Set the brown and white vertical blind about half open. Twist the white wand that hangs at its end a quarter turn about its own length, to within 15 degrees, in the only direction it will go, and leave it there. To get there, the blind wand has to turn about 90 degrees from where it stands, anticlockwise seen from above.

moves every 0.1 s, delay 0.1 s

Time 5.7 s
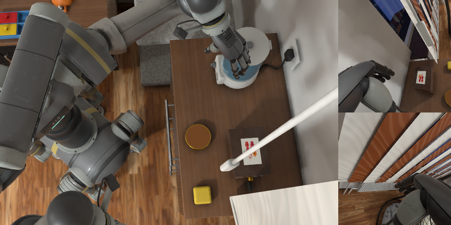C575 R481685236500600500575500434081t513490603i518589604m503589605r489590602l476588586e407679209 L533696338500600500425500566080t513510603i518411604m503411605r489410602l476412586e514715401

hold
L502500495499502502500t500497501i500503501m500504500r500504500l500503501
L505500486498505505500t500493501i500507501m500507500r500507500l500505503e506499491
L509500477496508509500t500490501i500510501m500510500r500510500l500507504e508498487
L512500470494511511500t500489500i500511500m500511500r500511500l500506503e510498483
L513500467493512512500t500489500i500510500m500511500r500511500l500506503e511497480
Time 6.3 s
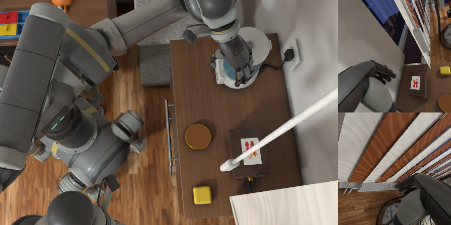C575 R481685236500600500575500434081t513490603i518589604m503589605r489590602l476588586e407679209 L536696327486599494435495576063t513499605i518423605m503422605r490422602l477420590e518715395

L514501466494512513500i500506500r500507500l500506502e511497478
L514501465494512513500t500488500i500506500r500506500l500507502e511498475
L513500466493512513500t500498500i500501500m500501500r500501500l500501500
L513500466493512512500t500498500i500503500m500504500r500503500l501500500
L514502465493512512500t500491499i500505500l500502500
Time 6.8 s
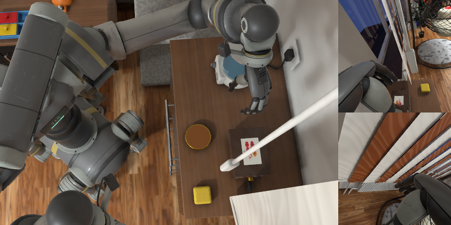C575 R481684236500600500575500434081t513490603i518589604m503589605r489590602l476588586e406679209 L543696308461591489455492589048t513490605i518430606m503429605r490429602l477424591e524714379

L514502465494512513500t501478496i500512499m500507499l500505501e508497468
L513501465494512513500t499500500i500501500m500501500l500504500e507494467
L513499466493512512500t500508501i500497500r500501500
L513501465493512513500
L513501466494511513500
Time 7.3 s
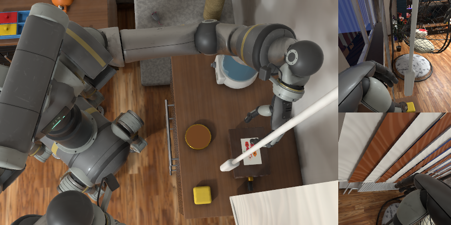C575 R481685236500600500575500434081t513490603i518589604m503589605r489590602l476588586e407679209 L549696291439579490476495597043t513488605i518432605m503432605r490431602l477429591e528713358

L512501467494511512500
L510501472495509509500
L507502479496507507500
L504501488498504504500
hold
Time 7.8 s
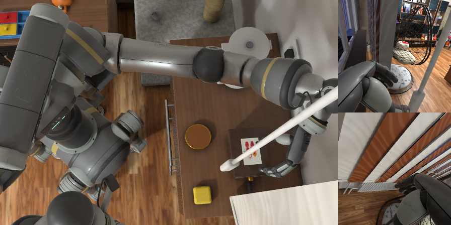C575 R481685235500600500575500434081t513490603i518589604m503589605r489590602l476588586e407679209 L553696278426567494492500600045t513489605i518432605m503432605r490431602l477429591e527706339

L501500500500500500500
hold
hold
L498501499l500501500
L487510498t500496500i500504500m500504500r500504500l500505500
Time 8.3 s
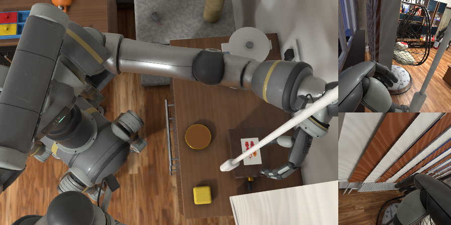C575 R481685236500600500575500434081t513490603i518589604m503589605r489590602l476588586e407679209 L553696278426567494492500600045t513490605i518432605m503432605r490431602l477429591e527706339

L475520497t500495500i500505500m500505500r500505500l500506500
L470525498i500505500m500505500r500505500l500506500
L471524498t500496500i500505500m500505500r500505500l500506500
L477519499t500495500i500505500m500505500r500505500l500506500
L485512499i500505500m500505500r500505500l500505500e499512513
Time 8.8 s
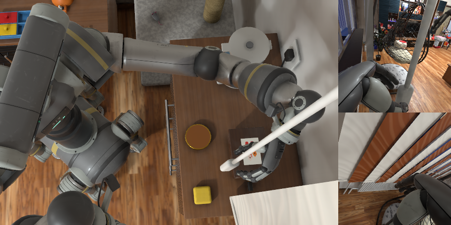C575 R481684236500600500575500434081t513490603i518589604m503589605r489590602l476588586e407679209 L539708277426567494492500600030t513483605i518440605m503440605r490439602l477440591e528724350

L493506500t500495500i500505500m500505500r500505500l500505500e499504507
Lt500495500i500505500m500505500r500505500l500505500
Lt500494500i500505500m500505500r500505500l500505500
Lt500494500i500505500m500505500r500505500l500504500
Lt500495500i500506500m500505500r500505500l499504500
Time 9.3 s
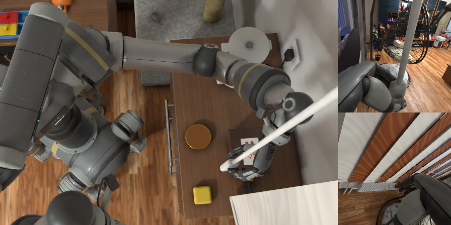C575 R481685236500600500575500434081t513490603i518589604m503589605r489590602l476588586e406679209 L538709277426567494492500600017t513476605i518446606m504446606r490446602l477446591e528725351

Lt500494500i500504500m500501500r500505500l499504500
Lt500493498i500504499m500502499r500501499l500504500
Lt502479492i499511496m500506497r500504499
Lt504467483i499518492m500510495r500506498
Lt505464480i499520491m500511495
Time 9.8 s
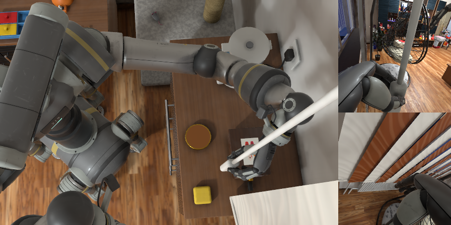C575 R481685236500600500575500434081t513490603i518589604m503589605r489590602l476588586e406679209 L538709277426567494492500600012t513473605i517448606m503447605r489447603l477451591e528725351

Lt505464480i499521490m501512495r501507498l500501500
hold
Ll500501500
Lt503464480i494520491
hold
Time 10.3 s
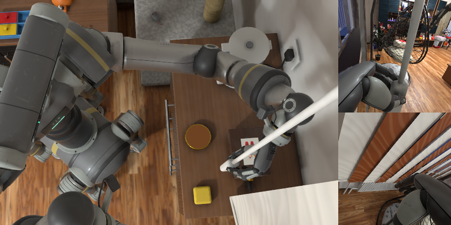C575 R481684236500600500575500434081t513490603i518589604m503589605r489590602l476588586e406679209 L538709277426567494492500600012t514472605i520448605m504448605r490448603l477452591e528725351

L499499501500498500500
L501500500500493501500
L501501501500488501500
L501501502500484500500
L501501502500482500500
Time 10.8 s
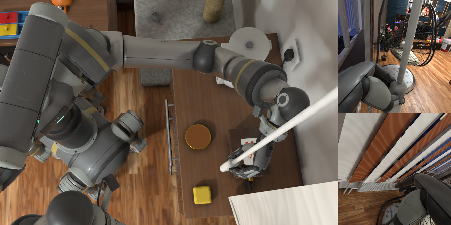C575 R481684236500600500575500434081t513490603i518589604m503589605r489590602l476588586e406679209 L538709277429567480474501596012t513473605i515448605m504448605r489448603l477452591e527728358

L501501502500480500500
L501501502501480500500
L500502502501480500500
L500502502500481501500
L500502502500481501500
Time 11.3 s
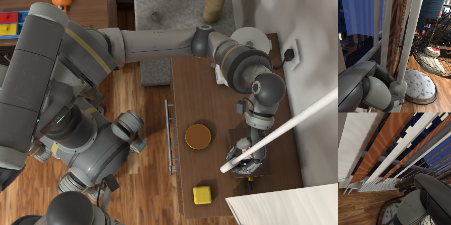C575 R481685236500600500575500434081t513490603i518589604m503589605r489590602l476588586e406679209 L538709277440567456441501581012t513473605i515448605m504448605r489449602l477452591e525730371

L500501502501480500500
L500501502501480500500
L499501502500481501500
L499501502500481501500
L499501502501480500500e498492512
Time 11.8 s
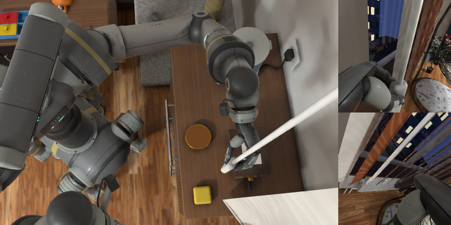C575 R481685236500600500575500434081t513490603i518589604m503589605r489590602l476588586e406679209 L538709277459567438417501555012t513473605i515448605m504448605r489449602l477452591e523728380

L499501502501480500500
L499501502501481501500
L499501501500481501500
L499501501500480501500
L499501501501480501500
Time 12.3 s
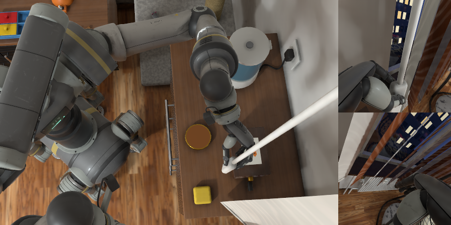C575 R481684236500600500575500434081t513490603i518589604m503589605r489590602l476588586e407679209 L537709277484567427402501522012t513473605i515448605m504448605r490449602l477452591e523725381

L499501501501481501500
L499502501501482500500
L499502501500484500500
L499501500500488501500t503464480i502521491m500510496r500506498
L499501501500492501500
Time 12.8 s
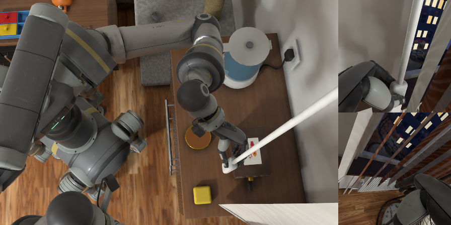C575 R481685236500600500575500434081t513490603i518589604m503589605r489590602l476588586e407679209 L537709277504567425400501495012t513473605i515448605m504448605r489449602l477452591e525725374

hold
hold
L500501501501500501500
Lt502464480i503522490
hold
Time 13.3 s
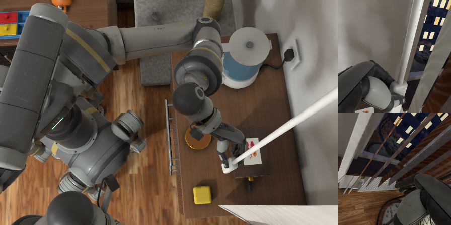C575 R481685235500600500575500434081t513490603i518589604m503589605r489590602l476588586e407679209 L537709277507567426400501492012t513473605i516448605m503448605r489450602l477452591e526725372

Lt500478491i502513495m500505498r501503499
Lt500498500i498502500m500501500r500501500
L499500502t500501500i498500500m500499500r500499500l500499500
L499499502i498499500
L499499502t499500499i499499499m500499499r500499500l500498500
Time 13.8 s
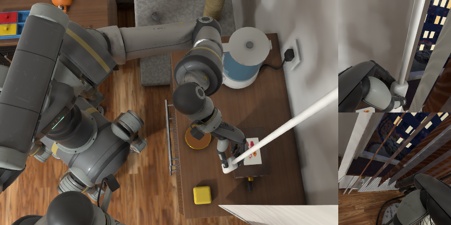C575 R481685236500600500575500434081t513490603i518589604m503589605r489590602l476588586e407679209 L537709277506567426400500492016t514475605i515446606m503447605r489448603l477451591e526724373

L499498502r500499500l500498500
L499496505t500504499i498496499m500496499r500496500l500495500
L499491509t500509499i500491500m500491500r500492500l500492500
L499486516500502500500t500510500i502489500m500489501r501491500l499487500
L499480523500505500500t499510500i502489500m500489501r501490500l499487500
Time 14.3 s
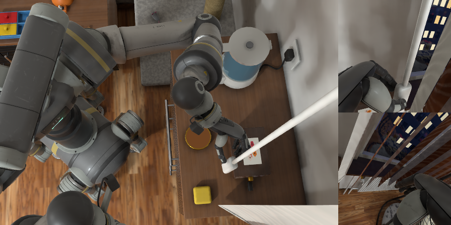C575 R481684236500600500575500434081t513490603i518589604m503589605r489590602l476588586e407679209 L537706282505567426400500493031t513482604i514438605m503439605r489441603l477443592e525723376

L499476527500509500500t499510500i503489500m500489500r501490500l500485500e491486530
L500475527500512500500t500510500i502489500m500489500r500489500l500487500
L500477524500512500500t500511500i502489500m500489500r500487499l500488499
L500484518500509500500t500511500i501489500m500489500r500487499l500491498
L500490511500506500500t500512500i500492501m500489500r500488500l500491496
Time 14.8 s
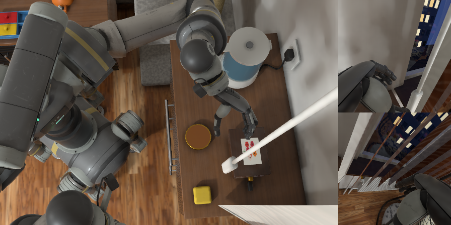C575 R481685236500600500575500434081t513490603i518589604m503589605r489590602l476588586e406679209 L536694295492567426401500512067t512499604i517419605m503420605r490421602l477421590e520717390

Lt500511500i500492500m500489500r500489500l500493497
Lt500510499i500494499m500492500r500491500l500492496
Li500495499r500494500
hold
L500500500r500499500
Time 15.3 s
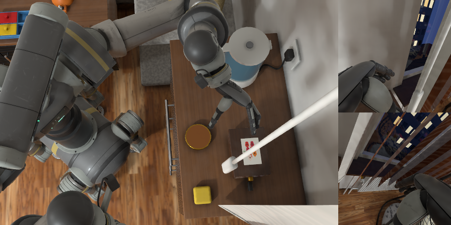C575 R481685236500600500575500434081t513490603i518589604m503589605r489590602l476588586e406679209 L536693296490567427401500513080t512510603i517411604m503411605r490410602l477412586e520717391

hold
hold
hold
hold
hold
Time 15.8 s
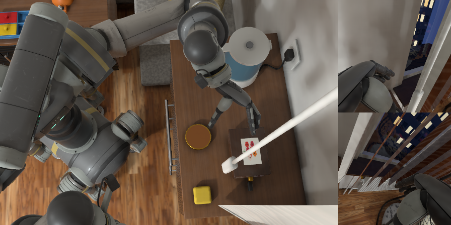C575 R481684236500600500575500434081t513490603i518589604m503589605r489590602l476588586e406679209 L536693296490567426401500513080t512511603i517412605m503411605r490410602l477412586e520717391

hold
hold
hold
hold
hold
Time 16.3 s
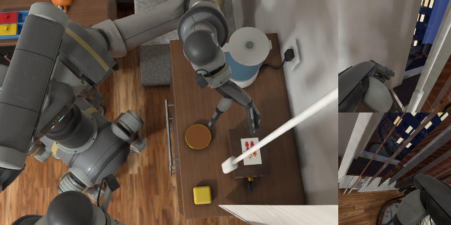C575 R481684236500600500575500434081t513490603i518589604m503589605r489590602l476588586e406679209 L536693296490567426401500513080t512511603i517412605m503411605r490410602l477412586e520717391

done
